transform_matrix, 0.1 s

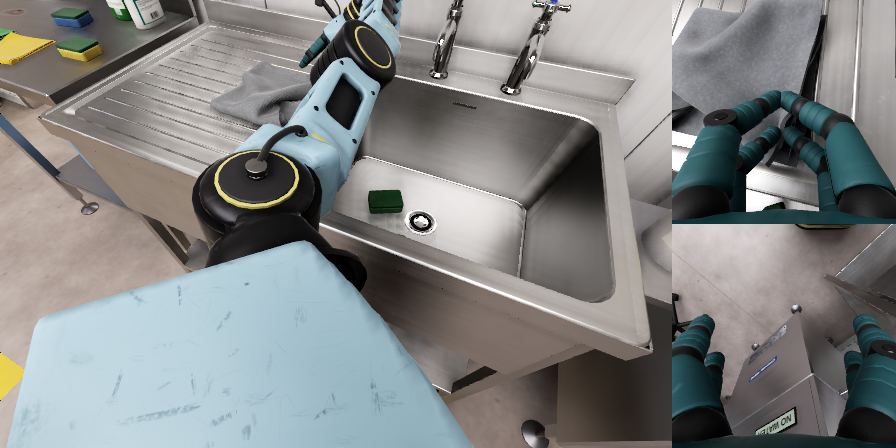R 418 -241 1033, 0 0 -100, 0 100 0, 112, tips 19 -66 131, 19 66 131, -19 66 131, -19 -66 131. L 270 770 948, -64 28 -72, 59 78 -21, 0, tips 18 2 132, 19 -8 132, -19 -10 132, -19 6 132. Camera 78 71 1301, 20 56 -80, 94 -34 0
right matrix: -1.000 0.000 -0.002 0.418 0.000 1.000 -0.001 -0.241 0.002 -0.001 -1.000 1.033; gripper: 0.112; thumb: 0.019 -0.066 0.131; index: 0.019 0.066 0.131; middle: -0.019 0.066 0.131; ring: -0.019 -0.066 0.131
left matrix: -0.502 0.586 -0.637 0.270 0.553 0.783 0.284 0.770 0.665 -0.209 -0.717 0.948; gripper: 0.000; thumb: 0.018 0.002 0.132; index: 0.019 -0.008 0.132; middle: -0.019 -0.010 0.132; ring: -0.019 0.006 0.132

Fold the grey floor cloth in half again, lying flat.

right matrix: -1.000 0.000 -0.002 0.418 0.000 1.000 -0.001 -0.242 0.002 -0.001 -1.000 1.033
left matrix: -0.502 0.584 -0.638 0.270 0.558 0.782 0.276 0.770 0.660 -0.218 -0.719 0.946; gripper: 0.001; thumb: 0.018 -0.013 0.124; index: 0.019 0.016 0.119; middle: -0.019 0.014 0.120; ring: -0.019 -0.018 0.119
